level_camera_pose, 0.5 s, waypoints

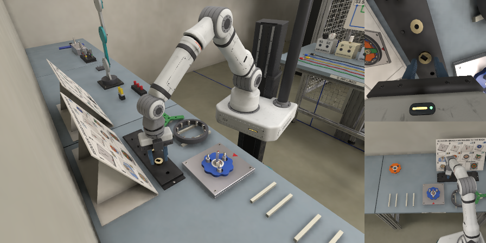R -113 577 603, 1 100 -1, 95 0 32, 41. Camera 619, -3 56 82, 100 4 0
R472644401501600499595500532041

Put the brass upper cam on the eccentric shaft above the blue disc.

R472647401501600499595500532018
